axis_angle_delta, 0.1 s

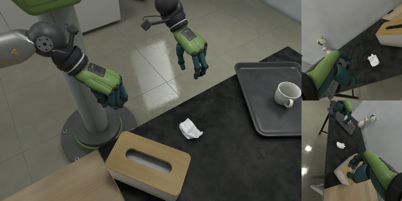R 513 -5 220, 15 -9 -98, 54 84 0, 15, tips 15 32 124, 23 61 126, 6 62 125, -10 40 66, -22 39 60. L 497 284 180, 21 3 -98, -97 -15 -21, 50, tips 15 -15 125, 24 -80 126, 6 -79 125, -10 -40 66, -22 -39 60. Camera 882 -97 708, -52 31 -80, 52 86 -1

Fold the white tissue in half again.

done
